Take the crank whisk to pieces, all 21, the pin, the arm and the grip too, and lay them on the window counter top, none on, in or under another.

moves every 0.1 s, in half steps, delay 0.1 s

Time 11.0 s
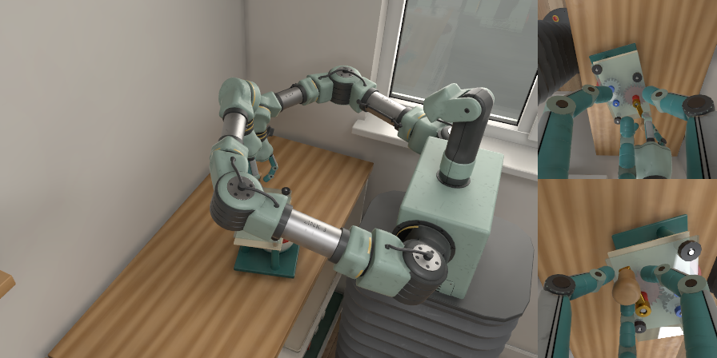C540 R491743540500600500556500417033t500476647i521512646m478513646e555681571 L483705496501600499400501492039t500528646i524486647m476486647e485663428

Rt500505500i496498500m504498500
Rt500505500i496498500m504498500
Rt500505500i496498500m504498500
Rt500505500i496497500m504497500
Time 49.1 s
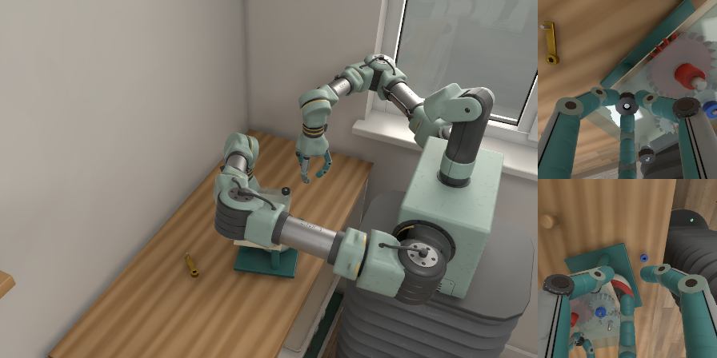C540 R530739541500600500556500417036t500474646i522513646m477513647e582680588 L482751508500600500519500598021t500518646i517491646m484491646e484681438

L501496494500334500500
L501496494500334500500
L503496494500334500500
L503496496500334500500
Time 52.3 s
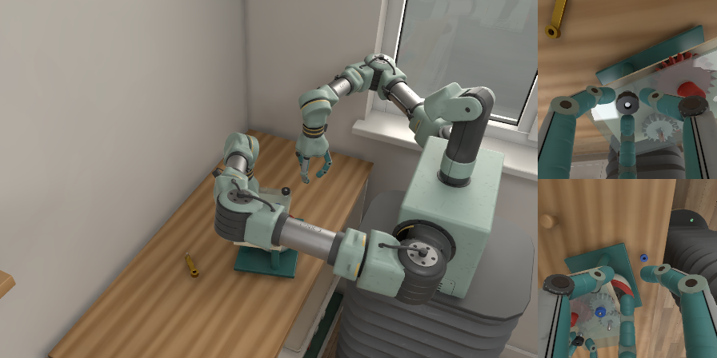C540 R531739541500600500556500417036t500474646i522513646m477513647e582680588 L482751508500600499531500595032t500524647i521488647m479488647e484680438

L502498498502664500500
L503498496500664500500t500496500i496502500m504502500
L503498496500664500500t500495500e505490507
L501496496500656500500t500495500i495503500m504502500
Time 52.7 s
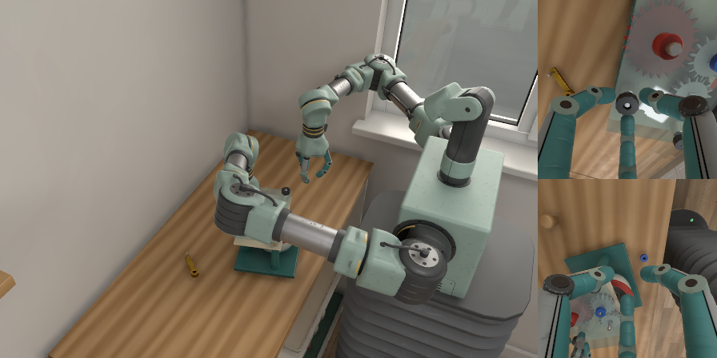C540 R531739541500600500556500417036t500474646i522513646m477513647e582680588 L482751508500600500593500536029t500522647i520489647m480489647e485676439

L501498496500610500500t500495500i495503500m504502500
L501496496500550500500t500499500i500501500m505503500
L501498496500470500500t500498499i498502499m502501499
L501498496500406500500t500494497i493505496m507503496
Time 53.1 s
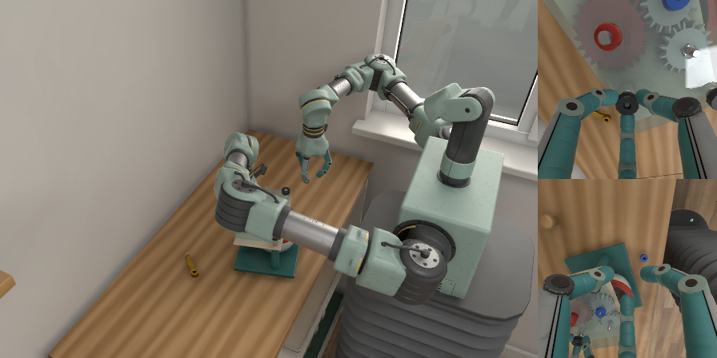C540 R531739541500600500556500417036t500474646i522513646m477513647e582680588 L482751508500600500598500483023t500520647i517489647m483491648e485676439

L503498496500364500500t500491496i488507494m510505494
L503496496500346500500m508506495
L503496496500338500500t500491496i487506494m509507495e496526499
L501496496500336500500t500490495i486506493m510508494
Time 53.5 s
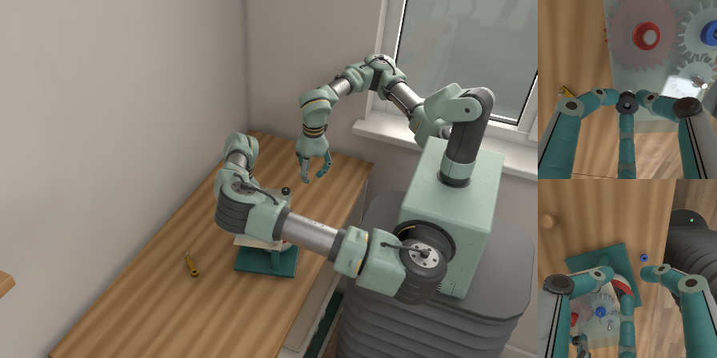C540 R530739541500600500556500417036t500474646i522513646m477513647e582680588 L482751508500600500587500549021t500519647i517491647m485490646e485678438

L501496496500334500500t500489495i485507493m512509494
L501496496500336500500
L501496496500336500500
L501496496500336502500m512508493
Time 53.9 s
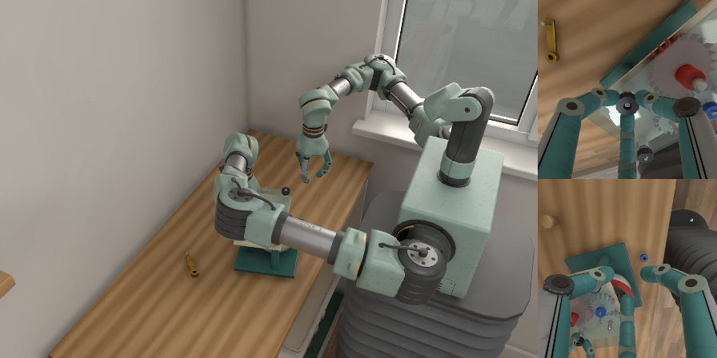C540 R530739541500600500556500417036t500474646i522513646m477513647e582680588 L482751508500600500517500599021t500519646i516491646m484491646e484681438

L501496496500334502500
L503496496500334502500e499530504
L501496496500334500500
L501496496500334500500
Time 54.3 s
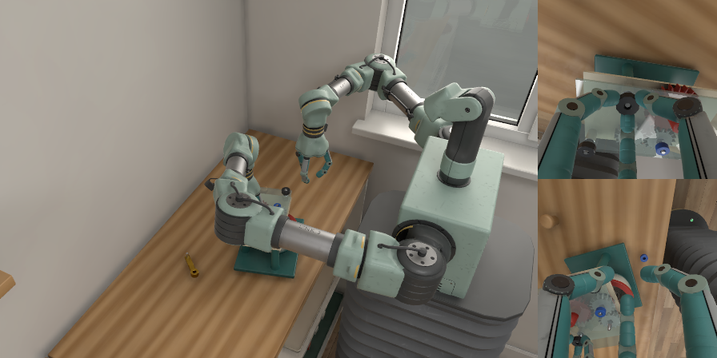C540 R531739541500600500556500417036t500474646i522513646m477513647e582680588 L482751508500600500434500575021t500519646i516491647m484491646e484685437

L501496496500334500500
L501496496500336500500
L501496496500336500500
L501496496500336500500e503540507
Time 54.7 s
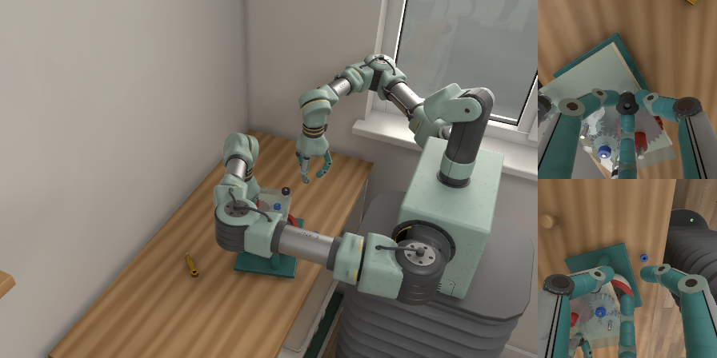C540 R531739541500600500556500417036t500474646i522513646m477513647e582680588 L482751508500600500400500496021t500518646i515490647m484491646e483690437

L501496496500334500500
L503496496500334500500
L503496496500334500500
L503496496500344500500
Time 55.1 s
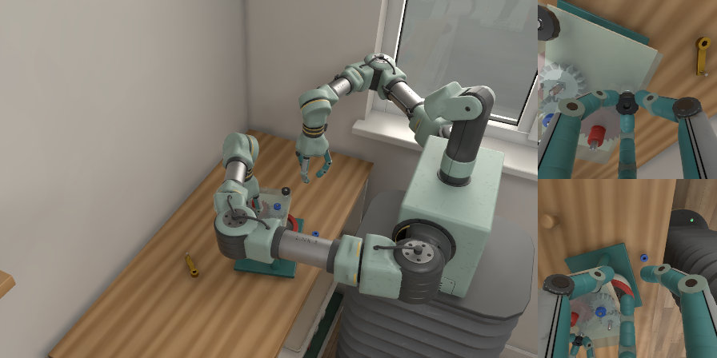C540 R530739541500600500556500417036t500474646i522513646m477513647e582680588 L482751508500600500441500420021t500518646i516490647m484491646e484696437

L501494496500384500500
L501490496
Lt500491496i489508494m511508494
Lt500492497i490507495m509507495
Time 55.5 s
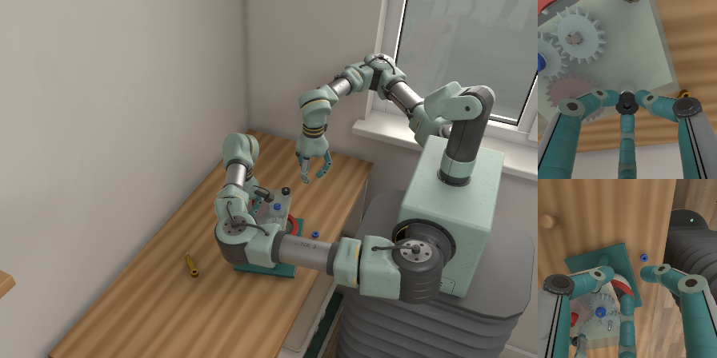C540 R530739541500600500556500417036t500474646i522513646m477513647e582680588 L482750508500600500496500400021t500518646i516490647m484491646e484699437

Lt500491496i488508493m510508494
Lt500490496i486508493m512509494
Lt500489495i486508492m512509493
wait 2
L503496496
L503498496t500492496i489506494m509507495
L503498496500504500500t500497499i496502499m503502499
L503498496500518500500t500501500i501500500m499500500
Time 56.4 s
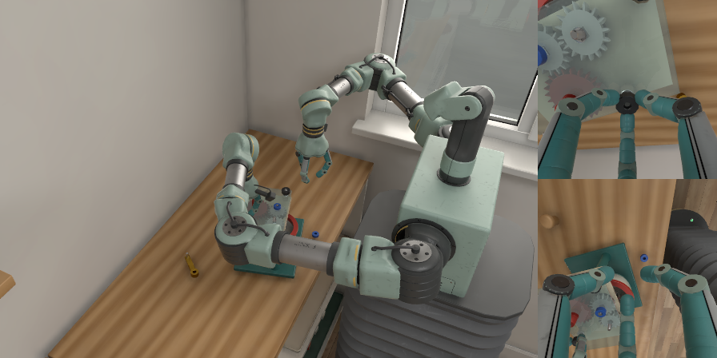C540 R530739541500600500556500417036t500474646i522513646m477513647e582680588 L482750508500600500498500400021t500519646i516490647m484491646e484699437

L501498496500558500500t500502500i502499500m498499500
L501498496500602500500t500503500i503499500m497498500
L501498496500636500500t500504500i504498500m497498500
L501498496500652500500
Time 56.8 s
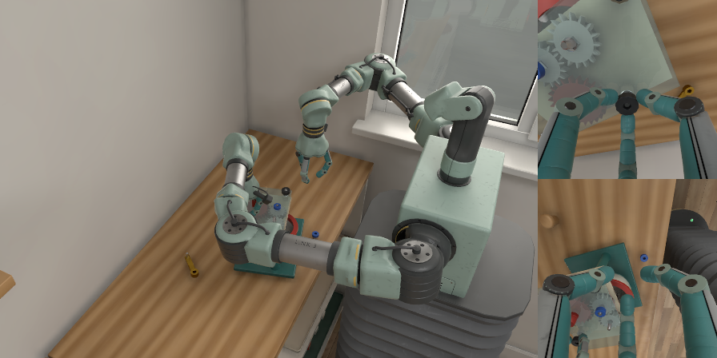C540 R531739541500600500556500417036t500474646i522513646m477513647e582680588 L482750508500600500465500406027t500522647i519489647m481489647e484696437

L503498496500658500500
L503496496500660500500
L503496496500662500500e499476504
L501496496500662500500
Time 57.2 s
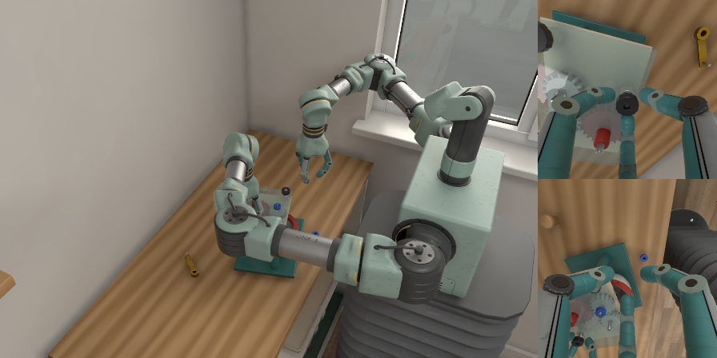C540 R530739541500600500556500417036t500474646i522513646m477513647e582680588 L482750508500600500407500464032t500524647i521488647m479488647e484690437

L503498496500662500500
L501496496502662500500
L501496496502662500500
L501496496500662500500
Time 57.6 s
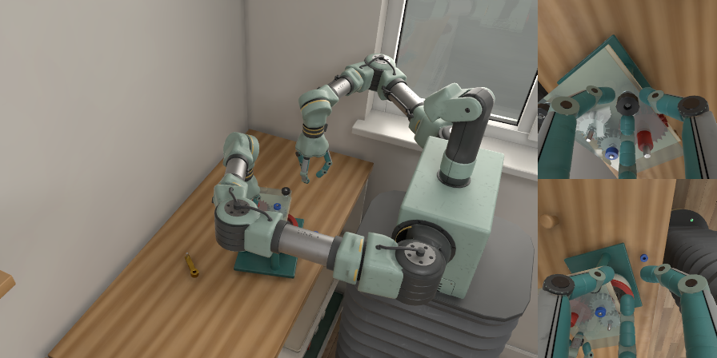C540 R530739541500600500556500417036t500474646i522513646m477513647e582680588 L482750508500600500413500549032t500524647i521488647m479488647e484686437

L501498496500662500500
L502498498500662500500t500495500i495503500m504502500
L503498496500662500500t500494500m505503500
L500496498500652500500t500494500i494503500m505503500
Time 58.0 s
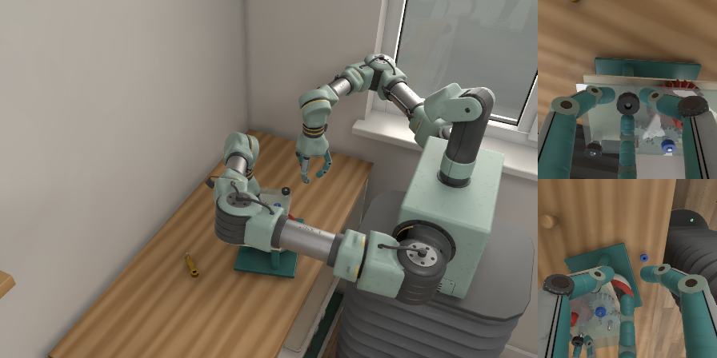C540 R531739541500600500556500417036t500474646i522513646m477513647e582680588 L482750508500600500482500598028t500522647i519489647m481489647e484681438

L501496496500608500500t500499499i494504499m505503499
L501496496500548500500t500497498i497503498m504501498
L503498496500470500500t500493497i492506496m509504496
L503498496500408500500t500488496i488508493m514506493
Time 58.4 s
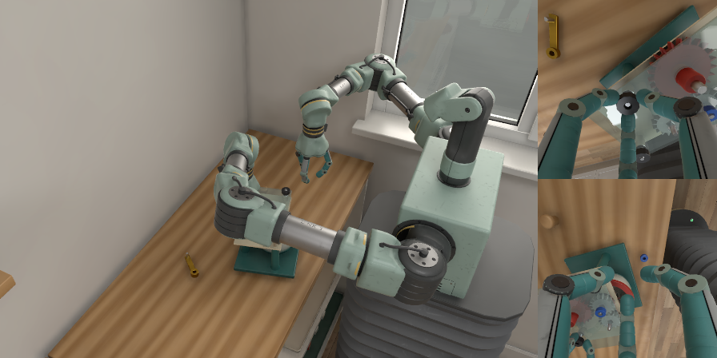C540 R531739541500600500556500417036t500474646i522513646m477513647e582680588 L481750508500600500534500594023t500520647i516490647m483491647e484679438

L503496496500366500500t500487495i486508492m515507492e498526500
L501496496502348500500i485507492m513509493
L501496496502340500500
L501496496500338500500
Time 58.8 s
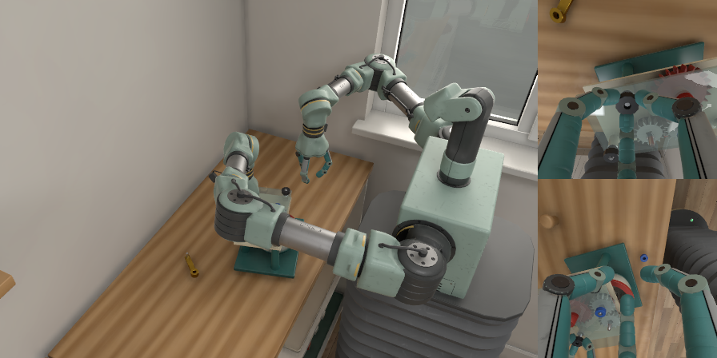C540 R531739541500600500556500417036t500474646i522513646m477513647e582680588 L482750508500600500468500595020t500518647i516491647m484491646e484683437

L503498496500338500500
L503498496500338500500
L503498496500338500500
L501496496500338500500e499536504
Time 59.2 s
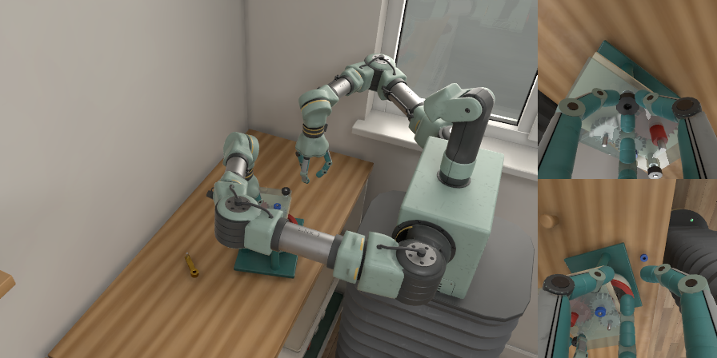C540 R531739541500600500556500417036t500474646i522513646m477513647e582680588 L482750508500600500407500536020t500519647i515491647m484491647e484687437

L501498496500338500500
L501498496500338500500
L501498496500338500500
L501496496500338500500
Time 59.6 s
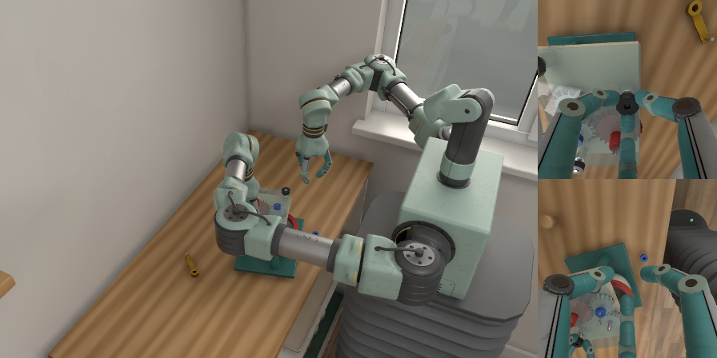C540 R531739541500600500556500417036t500474646i522513646m477513647e582680588 L482750508500600500413500451020t500518647i515490647m484491647e483692437

L503498496500338500500
L501496496500346500500
L501494496500386500500
L501492496
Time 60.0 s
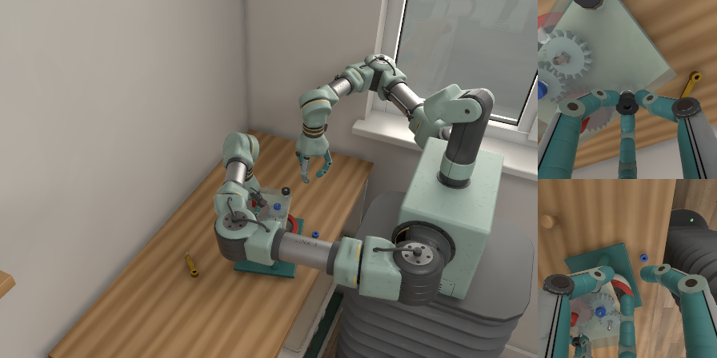C540 R531739541500600500556500417036t500474646i522513646m477513647e582680588 L482750508500600500479500402020t500518647i515490647m484491647e484697437

hold
L503494496t500489495i487509493m515508492
hold
hold
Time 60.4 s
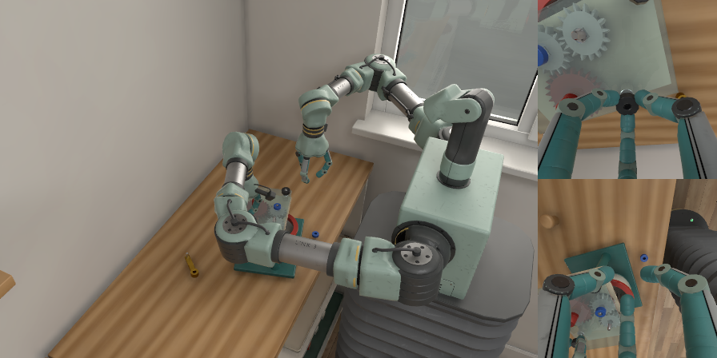C540 R531739541500600500556500417036t500474646i522513646m477513647e582680588 L482749508500600500498500400020t500518647i516491647m484491647e484697437

hold
L501474496
L499454494500502500500
L489442475500516500500
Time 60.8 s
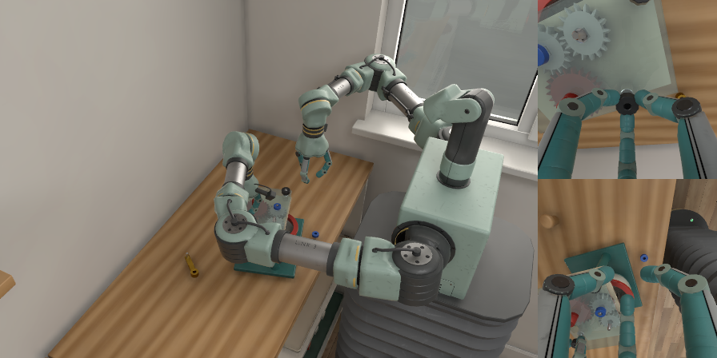C540 R530739541500600500556500417036t500474646i522513646m477513647e582680588 L482748508500600500498500400020t500518647i516491647m484491647e484696437

L477448453500534500500
L460482423500562500500e481484433
R499498496500502500500 L448518402500586500500m513509492
R487498493500522500500 L442554391500602500500
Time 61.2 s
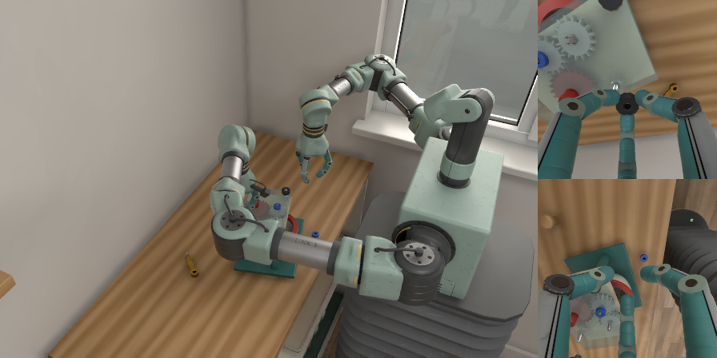C540 R531739541500600500556500417036t500474646i522513646m477513647e582680588 L477742501500600500478500402020t500518647i516491647m484491647e481691428

R475502493500548500500 L442576391500610500500
R465502491500584500500 L445592397500614500500
R459504492500614500500 L447602404500616500500
R453504491502632500500 L454612412500616500500
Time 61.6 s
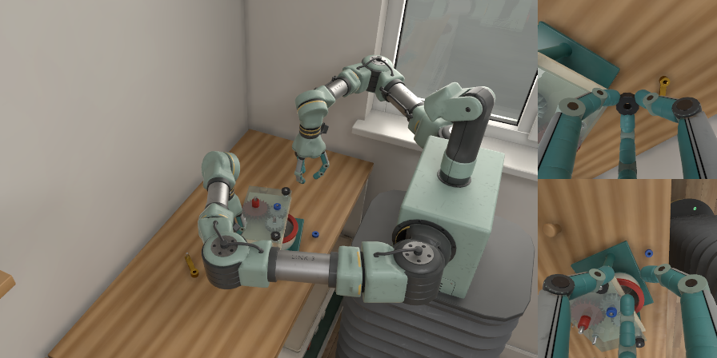C540 R527739540500600500531500405036t500474646i522513646m477513647e578682587 L468754484500600500427500431020t500518647i516491647m484491646e479696413

R453506491500642500500 L459618421500612500500
R453504491500640500500 L468624435500590500500
R455506491500632500500 L475622448500564500500
R457506492500602500500 L486606467500536500500
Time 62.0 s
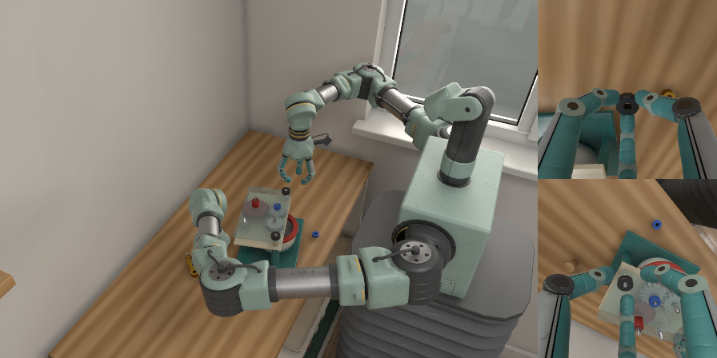C540 R519740539500600500458500409036t500474646i522513646m477513647e572688584 L461773473500600500402500481020t500518647i516491647m484491646e479704405

R463506493500570500500 L493582482t500491496i489506495m510507495
R475504493500538500500 L500550492t500497499i496502499m503502499
R487502495 Lt500501500i501500500m499500500
Lt500502500i502499500m498499500
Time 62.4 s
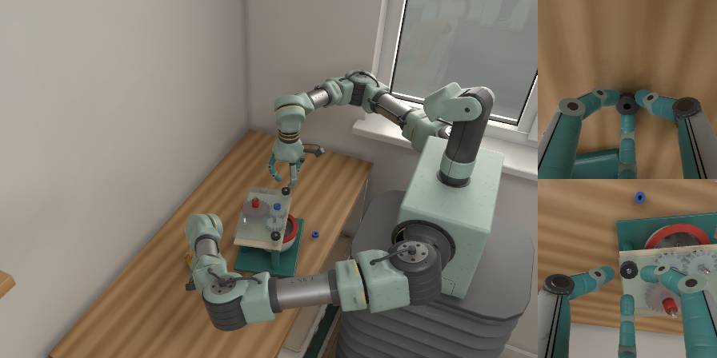C540 R513742538501600500427500431036t500474646i522513646m477513647e568690581 L459786470501600500400501492022t500519647i516490647m483491647e480710404

Lt500503499i503499499m498499499
Lt500504500i504498500m497498500
Lt500505500i506497500m495497500
Li504498500m497498500
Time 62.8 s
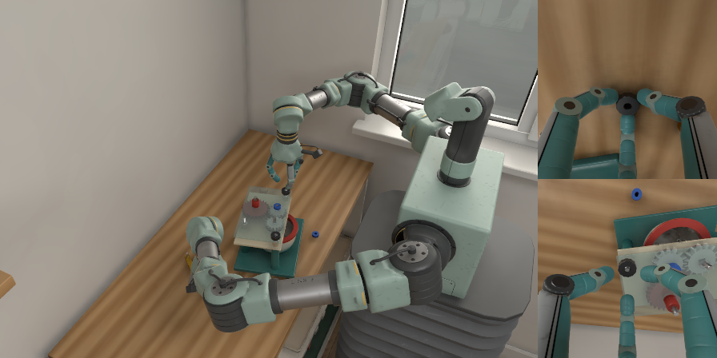C540 R512742538500600500426500433036t500474646i522513646m477513647e567690581 L459786469500600500400500492031t500524647i520489647m480489646e480710404

Li503498500m498498500
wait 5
R504496501
L502498500
hold
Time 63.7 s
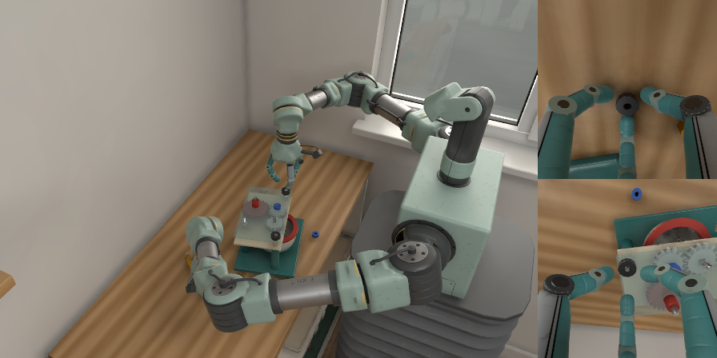C540 R513742538500600500426500432036t500474646i522513646m477513647e568690581 L459786469500600500400500492036t500526647i523487647m478487646e480710404

Li499500500
hold
hold
L504472499500504500500
L506448501500514500500
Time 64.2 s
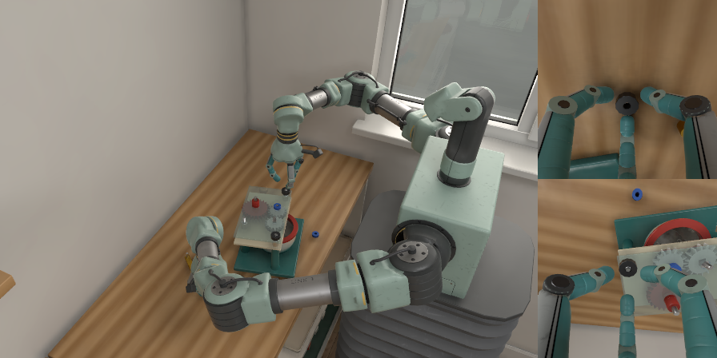C540 R513742538500600500426500432036t500474646i522513646m477513647e568690581 L459786470500600500400500492036t500526647i522487647m478487646e480710404

L510426502500550500500
L517418505500590500500
L525422509500624500500
L528430512500640500500
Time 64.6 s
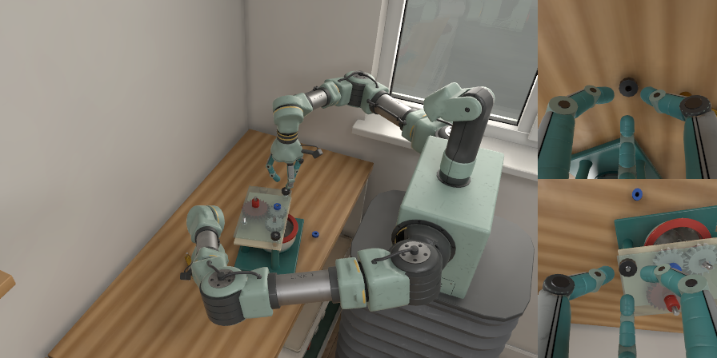C540 R513742538500600500426500432036t500474646i522513646m477513647e568690581 L461775471500600500405500530035t500526647i522487647m478487646e479701404

L532440512500646500500
L536444515500648500500
L540448516500648500500
L541450518500648500500
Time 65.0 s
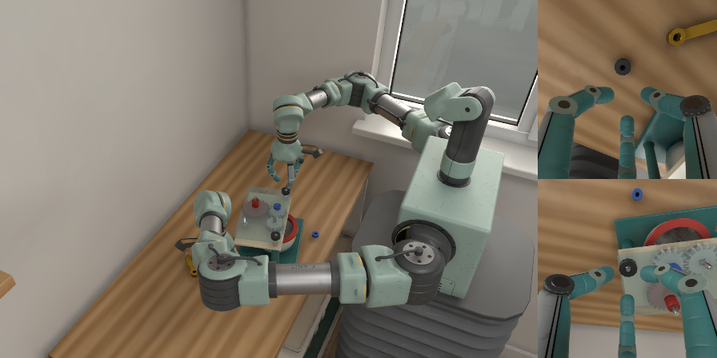C540 R513742538500600500426500432036t500474646i522513646m477513647e568690581 L466766473500600500454500589035t500526647i522487647m478487646e478691405

R502498498 L545452519500650500500
L547456519500650500500
L547458519500650498500
L549460522500648498500
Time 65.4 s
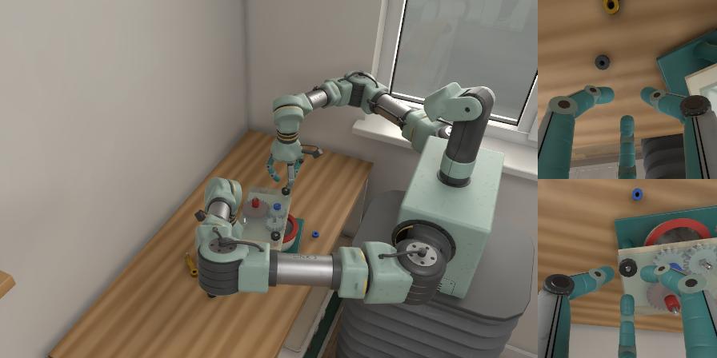C540 R513742538500600500426500432036t500474646i522513646m477513647e568690581 L474758477500600500543500590035t500526647i522487647m478487646e478683408

L549462522500648500500
L551462522500648500500
L551464522500650500500
L553466523500650500500
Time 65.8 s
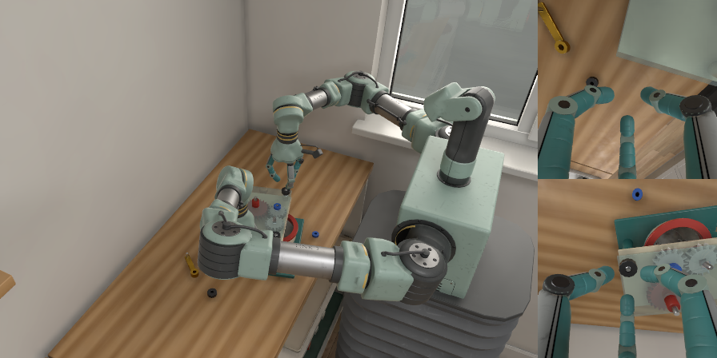C540 R513742538500600500426500432036t500474646i522513646m477513647e568690581 L481753480500600500591500541035t500526647i522487647m478487646e479675412

L553466523500650500500
L555468523500648500500
L555468523500648500500
L556468525500646500500
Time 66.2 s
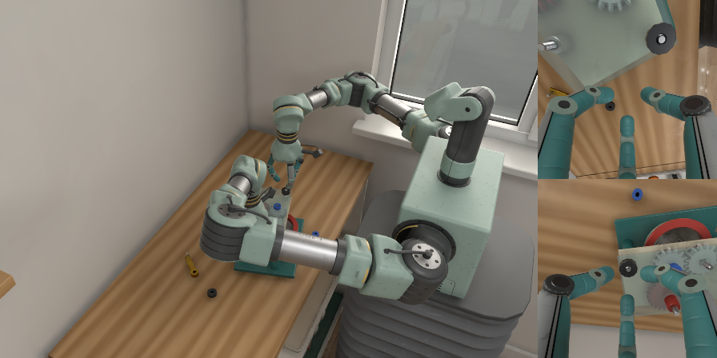C540 R513742538500600500426500432036t500474646i522513646m477513647e568690581 L489749484500600500593500463035t500526647i522487647m478487646e481669417

L566466529500632500500
L573464533500612500500
L572468530500576500500
L562474526
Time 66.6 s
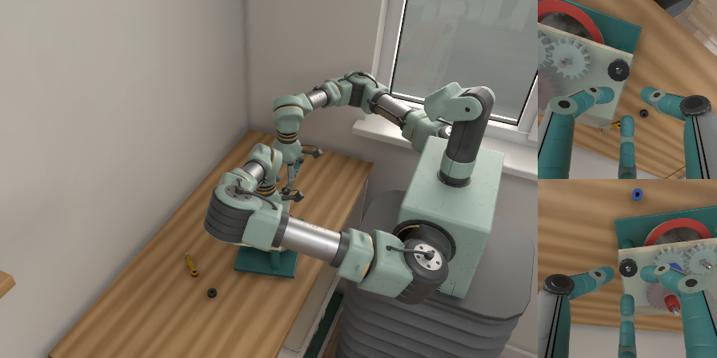C540 R513742538500600500426500432036t500474646i522513646m477513647e568690581 L499744489500600500552500414035t500526647i522487647m478487646e484663423

L542484516
hold
hold
hold
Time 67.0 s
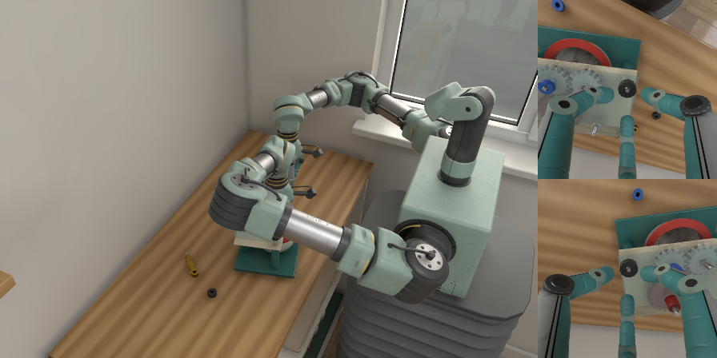C540 R513742538500600500426500432036t500474646i522513646m477513647e568690581 L504742491500600500545500411035t500526647i522487647m478487646e485662427

hold
hold
R503510496502508500500 L502512498
R501524496502516500500 L500528498500502500500
R501536496502524500500 L500544498
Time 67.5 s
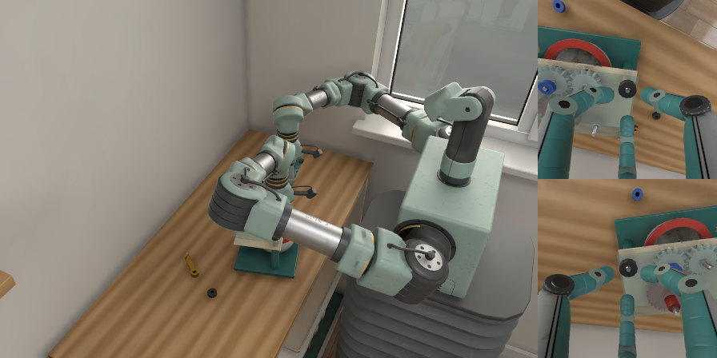C540 R513742538500600500425500434036t500474646i522513646m477513647e568691581 L504743491500600500546500411035t500526647i522487647m478487646e485663427

R501542496500526500500 L500548498500504500500
R501536496500524500500 L501540496
R503530496500520500500 L503526496
R502518498502514502500 L503514496
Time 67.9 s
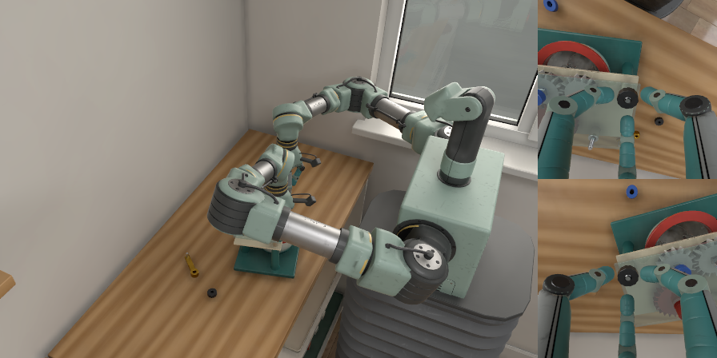C540 R512750538500600500416500445036t500474646i522513646m477513647e568696581 L504750491500600500544500410035t500526647i522487647m478487646e484667428

R503510496500510502500t500504500i497499500m504498500 Lt500495500i496503500m503502500
R502506498 Lm504502500
Rt500504500i497498500m504498500 L500500498t500495500i495503500m504502500
Rt500504500i497498500m504498500 L500500498t500495500i495503500m504502500
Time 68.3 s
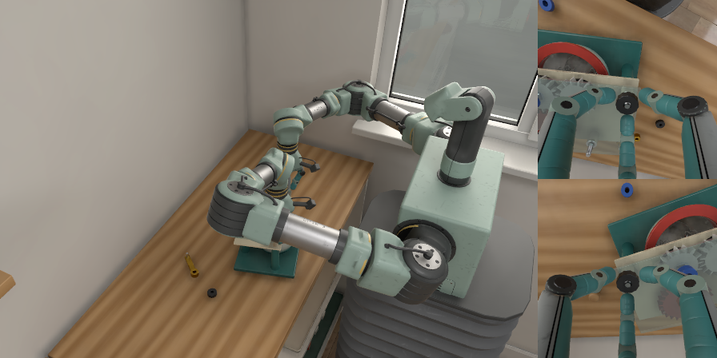C540 R513751538500600500414500449030t500478646i520512646m480511647e568698581 L504751491500600500544500410028t500522647i519489647m480488646e483668428

Rt500504500i497498500m504498500 Lt500495500i495503500m504503500
Rt500504500i497498500m504497500 Lt500499500i499500500m504503500
Rt500502500i501500500m501500500 Lt500497499i496502498m503502499
Rt500503498i495498498m505497497 Lt500493496i491506495m508504496
Rt500507496i490495495m510494494 Lt500491496i489507494m509505495
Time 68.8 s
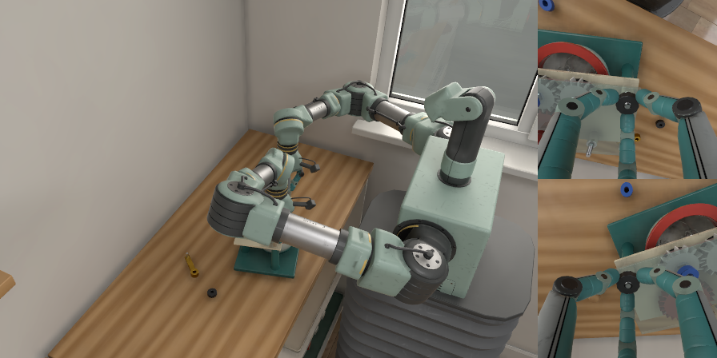C540 R513751538500600500414500449024t500481647i518510646m483510647e568698581 L504751491500600500544500410022t500519647i517490647m483490647e483668428

Rm510494495 Lm509505495
hold
R501496496t500506498
Ri491495496 L501498496
R501496494
Rt500507497m510494495
hold
Rt500508497i491495496
Ri490495496m511494495
Rt500509496i490494495m512494494
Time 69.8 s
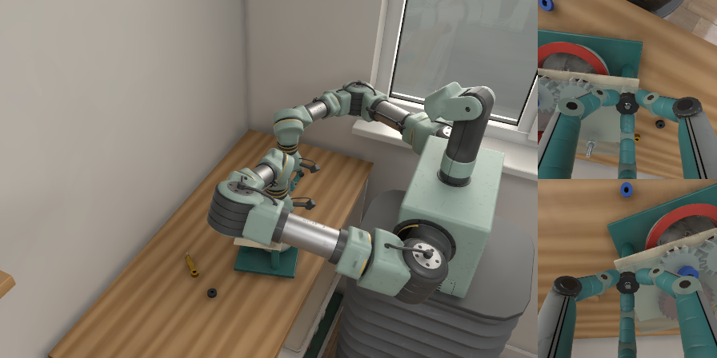C540 R513752538500600500414500449022t500482646i517509646m484509646e568698581 L504752491500600500544500410021t500519647i516491646m483491646e483668428

R501496496502474500500t500510495i488494494m513493493 L501498496500474500500
R501496496502426500500 L501498496500426500500e496522499
R501496496500380500500 L501498496500380500500
R501496496500352500500i489492495 L501498496500352500500
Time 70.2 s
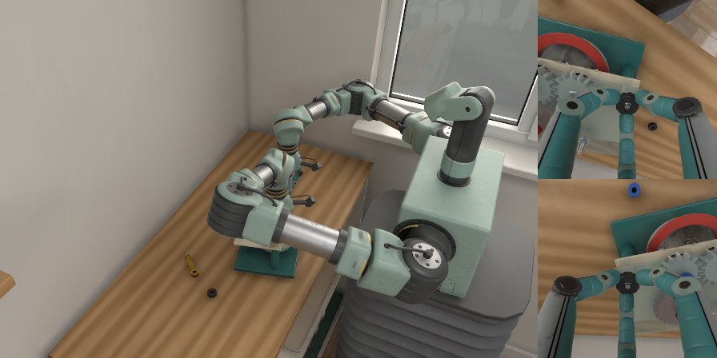C540 R513752538500600500433500426021t500482646i516510645m483508646e568696581 L504752491500600500568500427021t500519647i517492646m484490646e483670428

R501496496500340500500 L501498496500340500500
R501496496500336500500 L503498496500336500500
R501496496500336500500 L503498496500334500500t500490496i487506494m509507495
R501496496500336500500 L501498496500334500500t500489495i485506493m510508494
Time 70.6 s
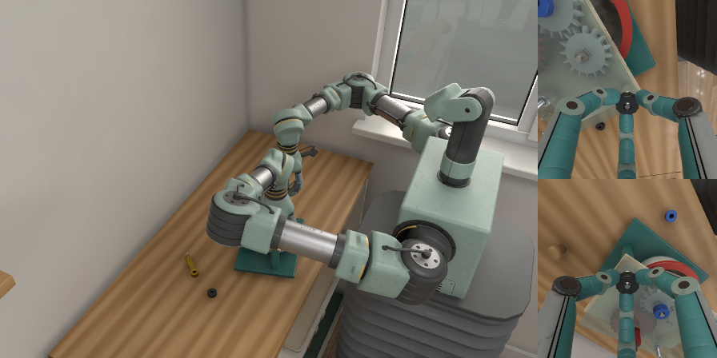C540 R513752538500600500513500401021t500482646i516510646m483508646e568690581 L504751491500600500600500505021t500519647i517492646m484490646e482674427

R503496496500334500500i490492494m514495494 L501498496500334500500m511509494
R503496496500334500500 L501498496500334500500t500489495i485507493
R503496496500334500500 L501498496500334500500e494544497
R503496496500334500500 L501498496500334500500
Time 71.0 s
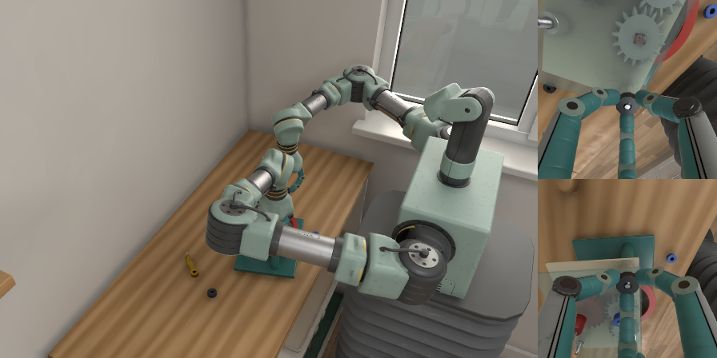C540 R512752538500600500586500448021t500482646i517509646m484509646e568684581 L504751491500600500558500581021t500519646i516492646m484490646e481679426

R502496498500334502500 L503498496500334502500
R502496498500334502500 L503496496500334502500
R502496498500334502500 L503498496500334500500
R500496498500334500500 L503498496500334500500
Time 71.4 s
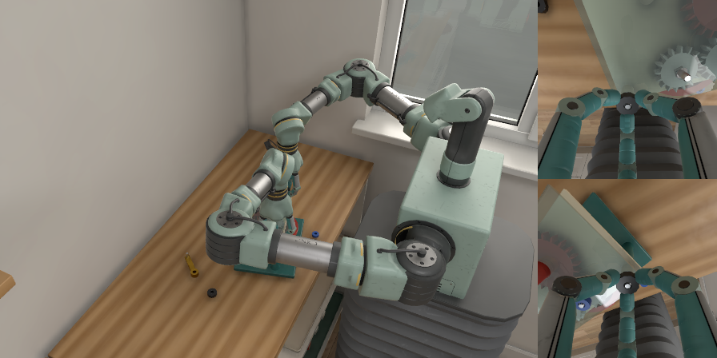C540 R513751538500600499594500534021t500482646i517509646m484509646e568679580 L504751491500600500473500596021t500519646i516492646m484490646e480686425

R500496498500334500500 L503498496500334500500
R500496498500334500500 L503498496500334500500e502554502
R500496498500334500500 L501498496500334500500
R500496498500334502500 L501496496500334500500
